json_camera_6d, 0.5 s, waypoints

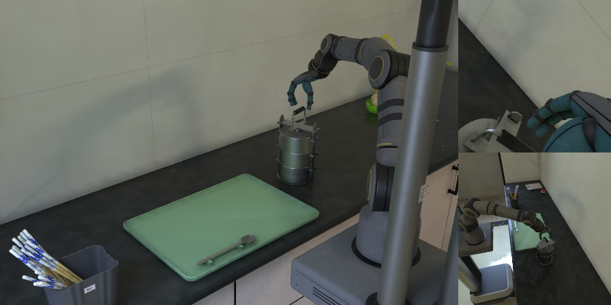R 217 -146 1639, 3 91 41, -66 -29 69, 46, tips 13 10 104, 20 68 105, 5 69 105. Base. Camera 819, -1 -90 -43
{"arm": {"position": [0.217, -0.146, 1.639], "rotation": [-0.748, 0.294, -0.596, -0.663, -0.290, 0.690], "gripper": 0.046, "thumb": [0.013, 0.010, 0.104], "index": [0.020, 0.068, 0.105], "middle": [0.005, 0.069, 0.105]}, "base": [0.000, 0.000, 0.000]}

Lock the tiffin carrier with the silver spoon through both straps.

{"arm": {"position": [0.218, -0.167, 1.627], "rotation": [-0.748, 0.293, -0.596, -0.663, -0.289, 0.690], "gripper": 0.046, "thumb": [0.013, 0.010, 0.104], "index": [0.020, 0.068, 0.105], "middle": [0.005, 0.069, 0.105]}, "base": [0.000, 0.000, 0.000]}
